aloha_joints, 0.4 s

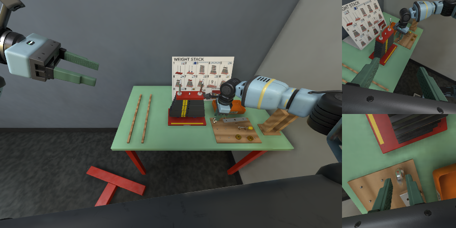R joints 104 44 -100 75 88 -73 136, 573 -333 68, 0 0 -100, 97 -24 0, 26. L joints 83 42 -21 109 -76 88 -20, 482 167 432, 17 -83 -54, -98 -20 -1, 74. Torso joints 439. Base. Head -7 49. Camera 173 -9 588, 65 -8 -75, -12 -99 0
[1.449, 0.727, -0.370, 1.894, -1.331, 1.529, -0.343, 0.67, 1.818, 0.771, -1.752, 1.315, 1.534, -1.266, 2.372, 0.24, 0.439, 0.000, 0.000, 0.000, -0.121, 0.850]

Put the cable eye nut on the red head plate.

[1.449, 0.728, -0.369, 1.894, -1.330, 1.529, -0.343, 0.67, 1.779, 0.759, -1.751, 1.288, 1.518, -1.231, 2.364, 0.24, 0.439, 0.000, 0.000, 0.000, -0.121, 0.850]
